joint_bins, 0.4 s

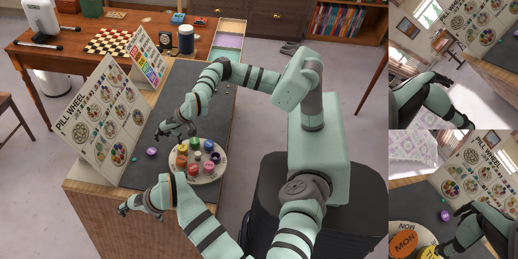R joints 109 35 -64 98 99 -116 119, 565 35 90, -1 -1 -100, 100 6 -1, 48, tips 13 -2 104, 13 80 104, 5 37 63. L joints 74 101 -34 112 114 -87 63, 540 360 150, 0 -1 -100, -100 0 0, 81, tips 13 11 103, 18 -87 105, 3 -89 105. Torso joints 114. Camera 325 713 881, 15 -68 -72, -98 -22 1

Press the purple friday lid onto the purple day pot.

114 112 141 80 95 159 63 151 128 128 128 128 128 128 128 128 128 128 128 128 128 128 128 128 255 128 128 128 128 128 128 128 128 128 128
